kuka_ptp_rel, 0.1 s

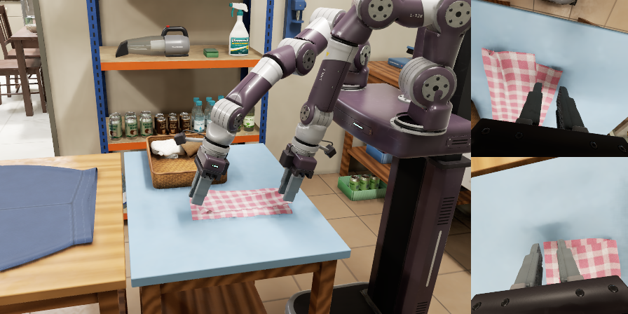R joints -31 56 47 18 -14 42 -140, 591 91 859, 34 2 -94, 1 -100 -2, 26. L joints -16 -6 81 90 -67 1 83, 355 110 854, 24 -6 -97, 0 100 -6, 25. Torso joints 737. Base. Camera 756 1064 1398, -24 -89 -40, -97 25 3

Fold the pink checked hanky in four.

R: PTP_REL {A1 -0.45, A2 1.86, A3 -1.18, A4 -0.63, A5 -1.21, A6 0.37, A7 0.96}
L: PTP_REL {A1 -0.13, A2 -2.53, A3 4.74, A4 -3.13, A5 -0.10, A6 0.79, A7 0.18}
